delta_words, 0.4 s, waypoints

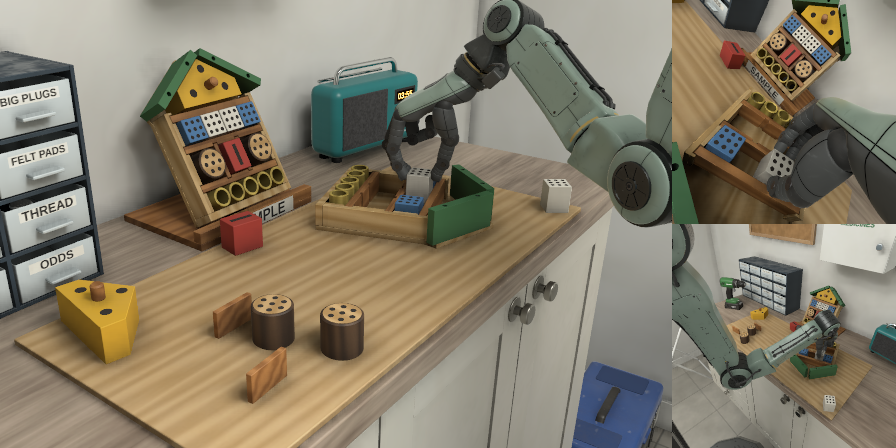R 138 381 1094, -1 100 0, -95 -1 32, 32, tips 19 30 149, 30 81 150, 8 81 150, -14 51 67. Base. Camera 469, 0 40 92, 100 0 0

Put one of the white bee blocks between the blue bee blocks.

R down 10 tipaway 0 close 15t503524493i499487496m500489496r500500500 B500500500
